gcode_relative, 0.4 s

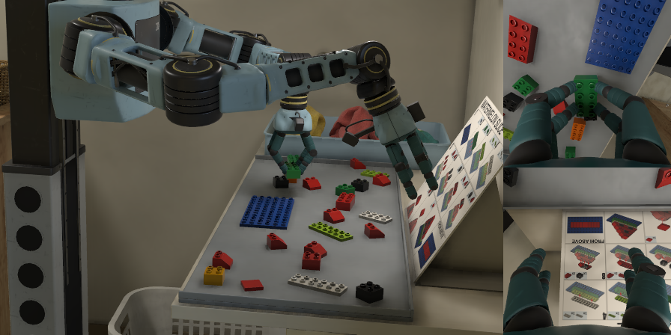R 663 -248 176, 48 0 -88, 0 100 0, 112, tips 19 -66 131, 19 66 131, -19 66 131, -19 -66 131. L 409 136 80, 0 0 -100, -97 -24 0, 18, tips 19 15 130, 19 -19 131, -19 -18 131, -19 16 130. Base. Camera 552 -1675 559, -12 96 -26, 99 13 3

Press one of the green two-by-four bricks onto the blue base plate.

T1 G91 G1 X0.0 Y-0.4 Z-0.1
T2 G91 G1 X-23.4 Y-61.4 Z-14.1 A0.0 B-0.1 C-10.7 S2.8
